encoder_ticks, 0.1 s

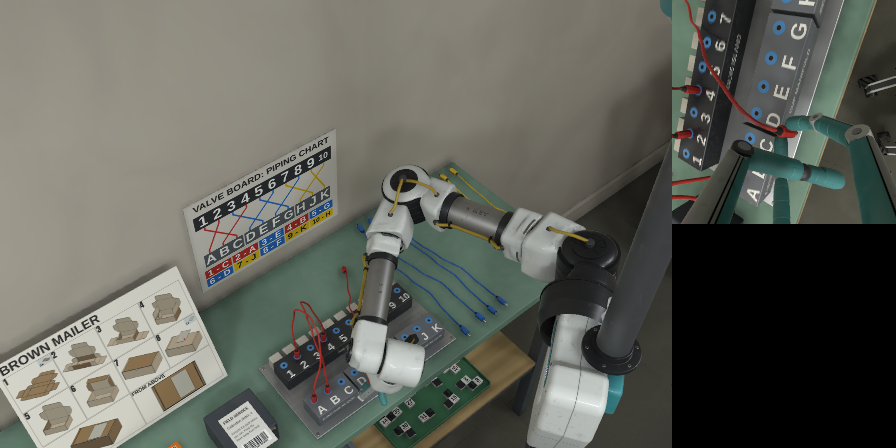R joints 83 24 -103 121 -119 101 147, 388 -92 87, 29 -33 -90, -60 67 -44, 37, tips 0 53 155, 10 3 201, -11 3 200. Torso joints 403. Base. Camera 152 752 1565, 23 -63 -74, -95 -32 -2
2997,2325,872,3420,699,3203,3716,37,0,53,155,10,3,201,-11,3,200,403,0,0,2048

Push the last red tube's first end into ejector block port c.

2983,2398,907,3404,747,3121,3652,22,0,53,155,1,1,198,-2,1,197,403,0,0,2048
